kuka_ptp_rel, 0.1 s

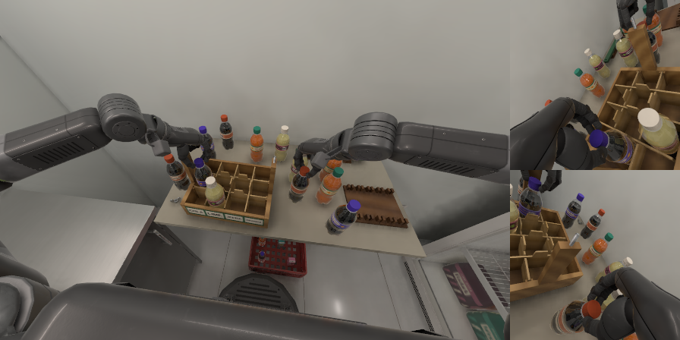R joints 97 49 -98 123 67 -56 45, 418 -99 1085, 0 0 -100, 80 60 1, 21, tips 15 28 124, 23 64 125, 6 64 125, -10 40 62, -21 39 56. L joints 81 73 -76 126 80 -60 17, 400 228 1099, 1 0 -100, -79 62 -1, 26, tips 15 -27 124, 23 -68 125, 6 -68 125, -10 -40 65, -21 -39 59. Torso joints 396. Head 7 50. Camera 68 10 1484, 64 8 -77, 12 -99 0

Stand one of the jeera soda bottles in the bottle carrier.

R: GRIP(6.2)
R: SET_thumb({thumb_x -0.3, thumb_y 1.1, thumb_z 0.2})
R: SET_index({index_x 0.0, index_y -1.1, index_z 0.3})
R: SET_middle({middle_x -0.6, middle_y -1.4, middle_z 0.2})
R: SET_ring({ring_x 0.0, ring_y 0.0, ring_z -1.5})
L: GRIP(19.6)
L: SET_index({index_x -0.4, index_y -1.9, index_z -0.4})
